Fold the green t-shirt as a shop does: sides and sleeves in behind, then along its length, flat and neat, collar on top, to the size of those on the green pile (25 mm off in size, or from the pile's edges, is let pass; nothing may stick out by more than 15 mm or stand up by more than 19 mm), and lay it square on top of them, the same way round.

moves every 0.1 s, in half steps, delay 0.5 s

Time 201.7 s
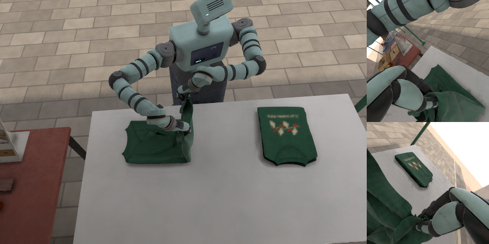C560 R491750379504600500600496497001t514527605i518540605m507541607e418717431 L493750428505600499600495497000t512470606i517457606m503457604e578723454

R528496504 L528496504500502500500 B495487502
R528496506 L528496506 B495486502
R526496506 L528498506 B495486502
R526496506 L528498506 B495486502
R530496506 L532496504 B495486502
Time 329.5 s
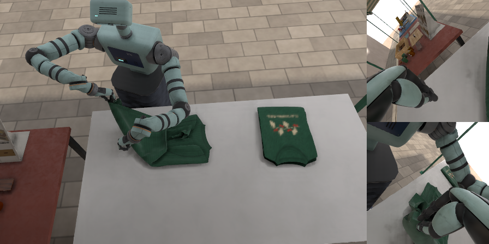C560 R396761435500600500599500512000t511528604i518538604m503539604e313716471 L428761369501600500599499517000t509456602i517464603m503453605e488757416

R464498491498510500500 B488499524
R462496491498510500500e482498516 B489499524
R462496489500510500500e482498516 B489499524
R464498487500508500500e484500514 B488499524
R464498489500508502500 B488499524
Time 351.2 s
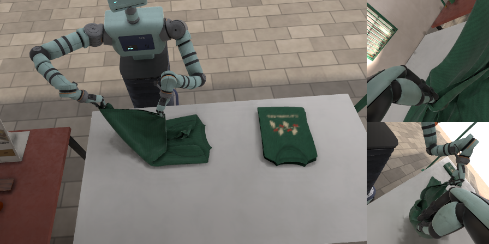C560 R381769431500600500599500512000t511528604i518538604m503539604e311722480 L461781424498600495534506594000t511460604i518462604m503462606e511786487

R502496502
R504496502
R504496504
hold
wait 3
R504496502 B500500499
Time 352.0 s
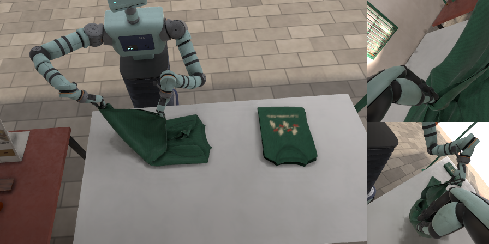C560 R382769431500600500599500512000t511528604i518538604m503539604e311722480 L461781424498600495533505594000t511460604i518462604m503462606e512785487

R508496504 B502499497
R510496506500498500500 B503499496
R512498506 B504499494
R518498508500496500500 B505499492
R522496510 B506498490
R526496510500496498500 B507497488
R528498512500494498500 B508497486
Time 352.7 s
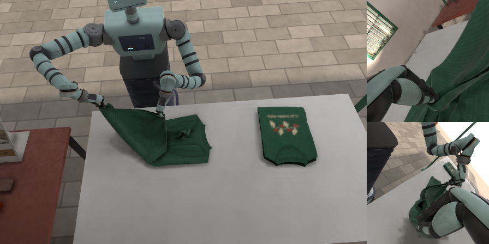C560 R382768431499600500599501512000t511528604i518538604m503539604e311722480 L460781423498600495534505594000t511460604i518462604m503462606e511785486

R530498512500494500500 B509497485
R534496514500494500500 B510497484
R536496513500492500500e520494482 B511497482
R538498515500492500500 B511496481
R540498515500492500500 B512496480
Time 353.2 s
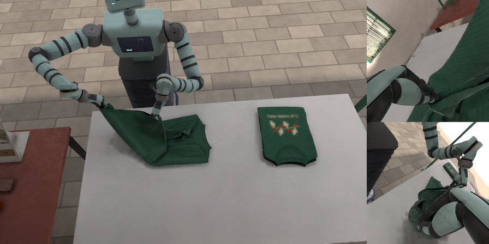C560 R382768431500600500599500512000t511528604i518538604m503539604e310722478 L454781419498600495537505593000t511460604i518462604m502462606e508785480

R542496517500492500500 B513496479
R544496517500492500500 B513495478
R546498517500490498500 B513495477
R546496519500490498500 B514495476
R546496519498490500500 B514495476
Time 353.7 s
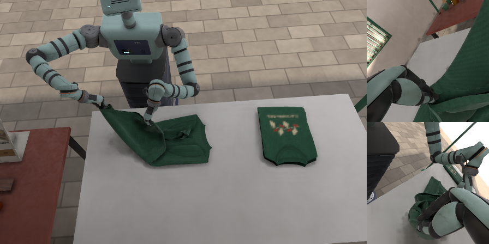C560 R383769431500600500599500512000t511528604i518538604m503539604e308721476 L444781411498600495543505590000t511460604i518462604m502462606e501785469

R548498517498490500500 B514495476
R548496519500490500500 B514496476
R548496519500490500500 B515496477
R548498519500492500500e530494476 B514495477
R546498517500492498500 B514495477
